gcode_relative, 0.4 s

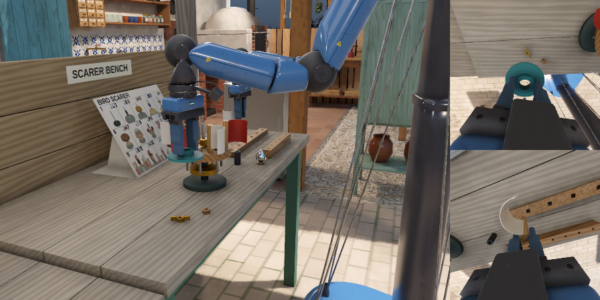R 512 -303 154, 0 -1 -100, -34 -94 0, 19. L 530 370 205, 0 0 -100, -42 -91 0, 40. Base. Camera 241 1270 464, 20 -94 -27, -98 -20 -2

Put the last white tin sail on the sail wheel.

T1 G91 G1 X-3.9 Y36.4 Z11.6 A0.2 B-0.1 C-16.3 S8.0
T2 G91 G1 X0.0 Y0.0 Z0.0 A0.0 B0.0 C0.0 S29.4
